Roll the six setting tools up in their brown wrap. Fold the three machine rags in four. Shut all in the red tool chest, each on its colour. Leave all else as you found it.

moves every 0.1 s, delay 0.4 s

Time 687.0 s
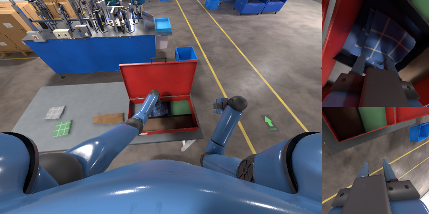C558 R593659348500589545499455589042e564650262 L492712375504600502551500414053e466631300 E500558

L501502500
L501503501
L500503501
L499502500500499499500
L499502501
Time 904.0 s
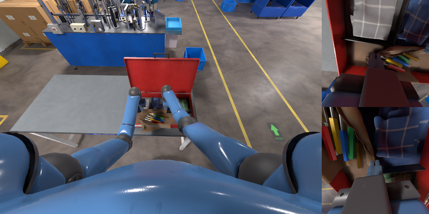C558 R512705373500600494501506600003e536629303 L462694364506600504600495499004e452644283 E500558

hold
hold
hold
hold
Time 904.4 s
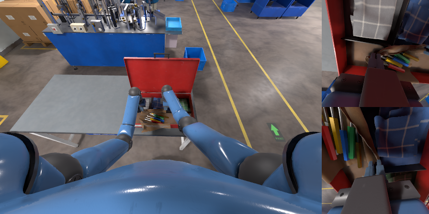C558 R512705373500600493501507600012e536629303 L461694364506600504600495499004e451644283 E500558

hold
R500494500
R501488501500500500504
R501486502 L501500500499500501500
R501486501500500500503
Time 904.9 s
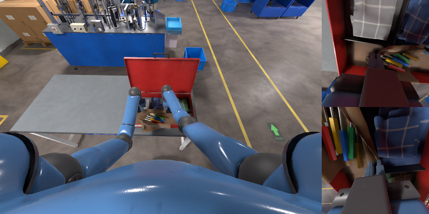C558 R512705373500600494501506600012e536629303 L462694364506600504600494499004e452644283 E500558

R500488500500501500500 L501499501500500500500
R499490499500503500500 L500499501
R498492495501504500503 L499497502
R497494490501505500506 L499496503
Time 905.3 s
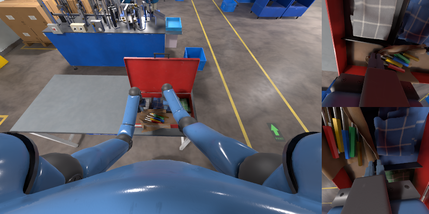C558 R512701374500600494501506600012e537629303 L462694365505600503600495499004e452643283 E500558

R495496485501507499500 L499495503
R494497483501507499505 L499494502
R495498483501506500500 L499493503
R495499485502507500500 L499494503
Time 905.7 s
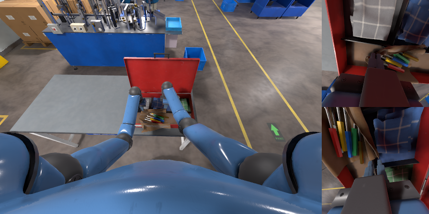C558 R512696373500600494505506600015e537631301 L462693365505600503600495499004e452643284 E500558

R494501487502507500500 L499495502
R493502489501507500504 L499495502
R492502488500507500500 L499495502
R492502488501507500500 L499496501
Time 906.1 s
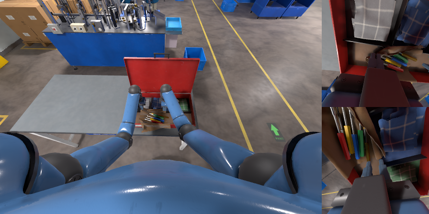C558 R510694366500600496515504599024e538636294 L461691367505600503600495499004e452642285 E500558

R492503488501507500500 L499496501
R493503489501506500503 L499496501
R495502492501505500500 L499496501
R496502494500503500500
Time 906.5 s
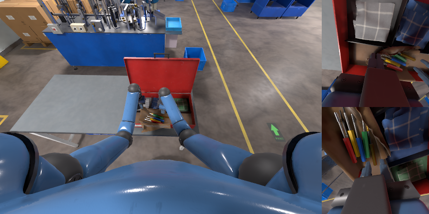C558 R506695360500600498526502597028e538639288 L461689368505600503600495499004e452642287 E500558

R497501497500502500500
L500499500
R500500500
hold
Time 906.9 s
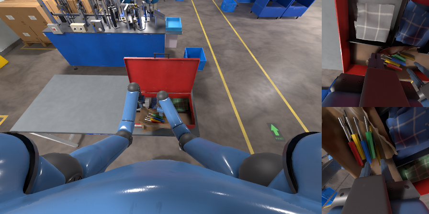C558 R504696356500600500535500594031e538642284 L460687368505600503600495499004e451641287 E500558

hold
R497501501501499502500 L500498500
R494503502502499505500 L500497501
R492504503503500507500 L499495501
R490505503503500508500 L498495500
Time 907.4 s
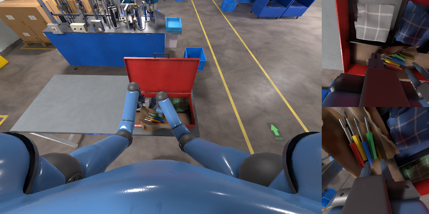C558 R503697355500600500537500593031e537642283 L460687368505600503600495499004e452641287 E500558

R489505503503500509500 L499495500
R489505503504500509503 L499495500
R489505503504500509500 L499494500
R489505503503500509500 L499494500
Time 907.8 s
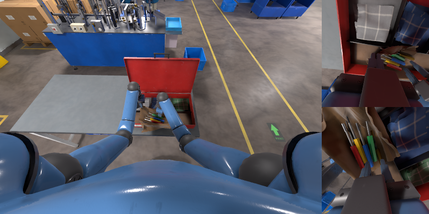C558 R501698356494600503536500593031e538642282 L460686368505600503600495499004e451641288 E500558

R490504503503500508500 L500495500
R491504503503500507495 L500496500
R493503502503500505500 L499497500
R495502501502500504500 L499497500
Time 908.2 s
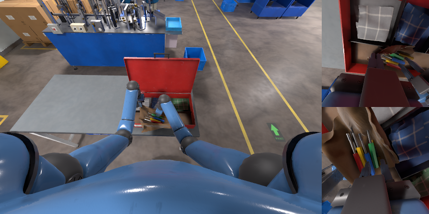C558 R495701357480598508536500593031e540644280 L460684369505600503600495499004e451641288 E500558

hold
L500499500
hold
hold
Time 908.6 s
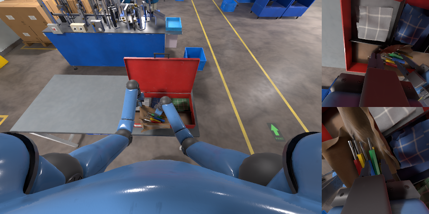C558 R491703359470595512536500593028e541644279 L460682369505600503600495499004e451641288 E500558

hold
hold
hold
R500500499500500500503
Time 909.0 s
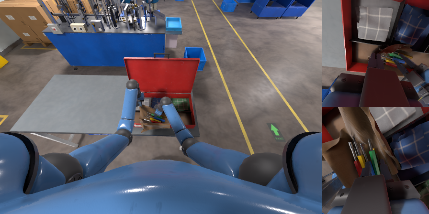C558 R491703359469594512536500593029e541645279 L460682369505600503600495499004e451640289 E500558

R498500500
R496500500
R495500501500499500500
R494500501500499500497
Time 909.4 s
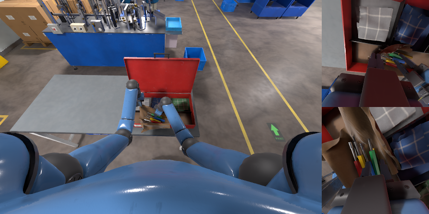C558 R491703359469594512536500593029e541645278 L460682369505600503600495499004e451640289 E500558

R494500500
R494500500500500500493
R494500501
R495500501500499500500
